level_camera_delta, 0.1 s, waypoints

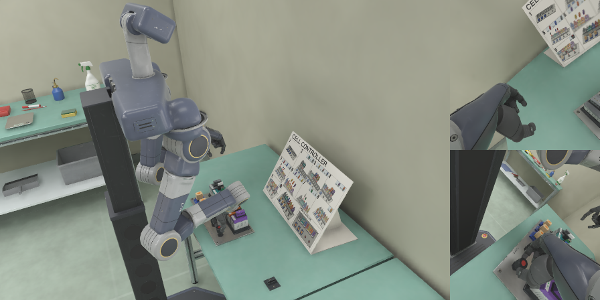R -110 939 1092, 0 100 0, -60 0 80, 9, tips 15 30 125, 16 65 126, 7 45 69, -10 41 62, -22 40 56. L -120 842 1491, 0 100 0, -95 0 -30, 24, tips 15 -19 124, 15 -73 125, 7 -43 74, -10 -40 66, -21 -39 59. Base. Camera 986, -5 49 87, 100 9 0

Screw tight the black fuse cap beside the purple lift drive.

R500500500500499500491t502498500i500502500m500500499r500500499l501500499 L500500500500501499501t499501500i499500501m500499499r500500500l501500500 B500500500
